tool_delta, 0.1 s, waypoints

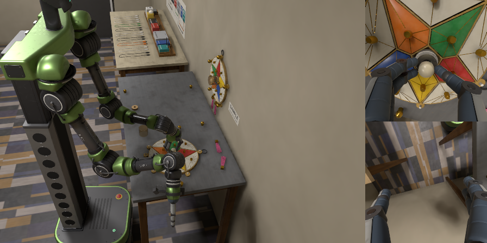R 0 1137 767, 0 100 0, -4 0 100, 126, tips 0 -75 146, 12 74 147, -12 74 147. L -5 1253 1237, 0 100 0, 85 0 53, 29, tips 0 24 146, 12 -23 147, -12 -22 147. Base. Camera 2110, 2 64 77, 100 -4 0

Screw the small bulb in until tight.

R500500500t500500500i500500500m500500500 L500500500500500448499t500501500i500500500m500500500 B500500500
